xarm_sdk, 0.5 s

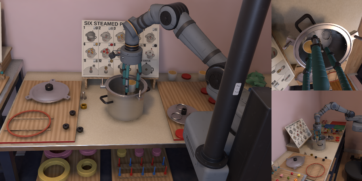R 574 335 135, 0 -1 -100, -80 -60 0, 62. Base. Camera -600 474 864, 83 -12 -54, -10 -99 7
arm.set_servo_cartesian([574.2, 335.0, 134.9, 179.9, -0.3, -53.0])
arm.set_gripper_position(413)
base.move(0.0, 0.0, 0.0)

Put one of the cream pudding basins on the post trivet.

arm.set_servo_cartesian([574.7, 333.6, 84.2, 180.1, -0.4, -52.9])
arm.set_gripper_position(402)
base.move(0.0, 0.1, 0.0)
